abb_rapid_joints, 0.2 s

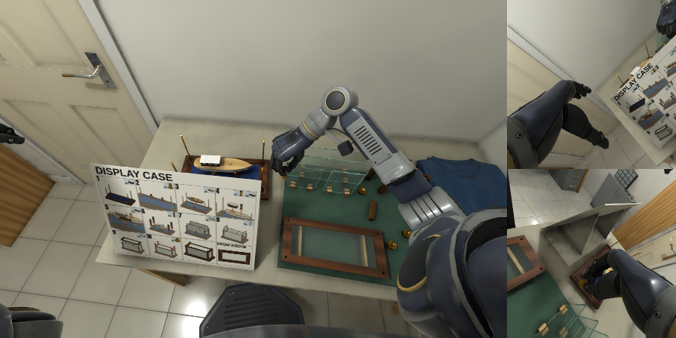R joints 49 50 -67 87 83 -93 -69, 441 -153 966, -1 0 -100, -14 99 0, 5, tips 16 35 125, 24 54 125, 6 56 126, -10 41 61, -22 40 55. L joints 93 67 -45 102 98 -94 -27, 382 406 1192, 18 -11 -98, -85 49 -21, 96, tips 15 12 123, 21 -106 124, 4 -106 125, -13 -107 122, -28 -104 102. Torso joints 661. Base. Head -9 56. Camera 102 -10 1509, 54 -8 -83, -15 -99 0
T_ROB_R: MoveAbsJ [48.8,50.3,-67.3,86.7,82.8,-93.1,-68.5], vmax, fine, tool0;
T_ROB_R: g_MoveTo 5.4;
T_ROB_R: Set_thumb [15.9,34.9,125.0];
T_ROB_R: Set_index [24.1,54.5,125.2];
T_ROB_R: Set_middle [6.4,56.1,126.4];
T_ROB_R: Set_ring [-9.8,41.3,60.9];
T_ROB_R: Set_little [-21.6,39.5,55.0];
T_ROB_L: MoveAbsJ [93.2,66.9,-44.6,101.9,98.3,-94.2,-26.7], vmax, fine, tool0;
T_ROB_L: g_MoveTo 96.0;
T_ROB_L: Set_thumb [15.0,12.0,123.1];
T_ROB_L: Set_index [21.1,-105.7,124.2];
T_ROB_L: Set_middle [4.0,-106.2,125.3];
T_ROB_L: Set_ring [-12.5,-106.9,121.5];
T_ROB_L: Set_little [-28.1,-104.4,102.2];
Set_torso [660.5];
Set_base [0.0,0.0,0.0];
Set_head [-8.5,56.5];

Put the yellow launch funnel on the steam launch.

T_ROB_R: MoveAbsJ [37.9,57.3,-64.3,77.0,86.5,-91.3,-68.5], vmax, fine, tool0;
T_ROB_R: g_MoveTo 0.0;
T_ROB_R: Set_thumb [15.6,41.9,122.6];
T_ROB_R: Set_index [23.3,52.8,124.7];
T_ROB_R: Set_middle [6.4,50.1,124.4];
T_ROB_R: Set_ring [-9.8,41.3,59.9];
T_ROB_R: Set_little [-21.6,40.5,55.0];
T_ROB_L: MoveAbsJ [93.2,66.8,-44.5,101.9,98.3,-94.2,-26.7], vmax, fine, tool0;
